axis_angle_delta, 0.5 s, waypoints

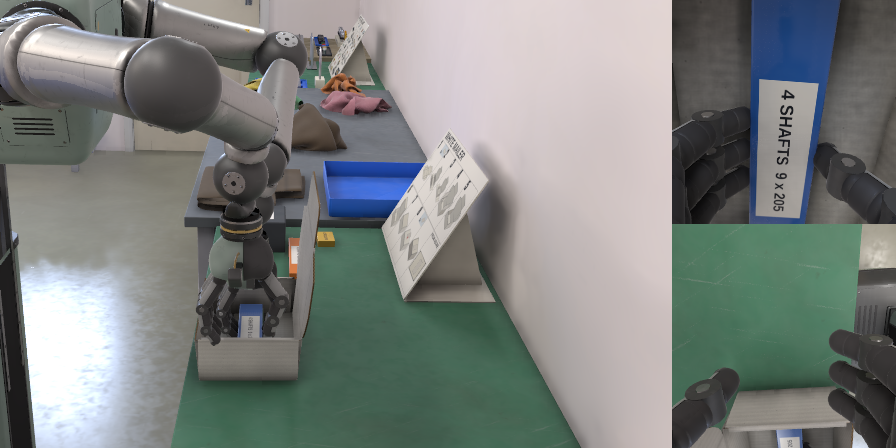R 357 -251 168, 1 0 -100, -100 -1 -1, 61, tips 0 -40 144, 23 38 146, 0 39 147, -23 38 146. L 364 9 34, 0 0 -100, 100 0 0, 39, tips 0 28 144, 23 -29 146, 0 -29 146, -23 -29 146. Base. Camera 392 -1400 758, 8 93 -35, 100 -7 4

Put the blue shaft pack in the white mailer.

right position: 0.0 0.0 0.0; rotation: -0.99 0.14 0.05 0.1; gripper: 6.1; thumb: 0.0 -0.1 0.0; index: 0.0 0.0 0.0; middle: 0.0 0.0 0.0; ring: 0.0 0.1 0.0
left position: 0.0 0.0 -0.1; rotation: -0.22 -0.87 0.44 0.1; gripper: 6.6; thumb: 0.0 1.6 0.0; index: 0.0 -1.4 0.0; middle: 0.0 -1.3 0.0; ring: 0.0 -1.4 0.0
base: 0.0 0.0 0.0
